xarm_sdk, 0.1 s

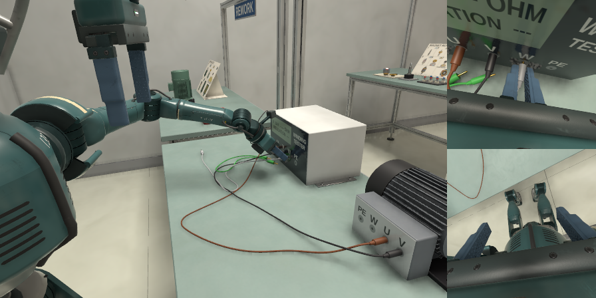R 288 5 392, 0 0 -100, 0 -100 0, 110. L 611 538 59, 68 15 -72, 21 -98 -1, 12. Base. Camera 403 -368 469, 0 93 -38, 100 -3 -6
right.set_servo_cartesian([288.1, 4.9, 392.1, -180.0, 0.0, 0.0])
right.set_gripper_position(850)
left.set_servo_cartesian([610.7, 537.5, 59.3, -179.6, -44.2, 12.0])
left.set_gripper_position(91)
base.move(0.0, 0.0, 0.0)

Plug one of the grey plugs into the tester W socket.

right.set_servo_cartesian([288.3, 5.0, 392.0, -180.0, 0.0, 0.0])
left.set_servo_cartesian([616.4, 539.1, 60.2, -179.6, -44.5, 12.1])
left.set_gripper_position(0)
base.move(-0.1, 0.0, 0.0)
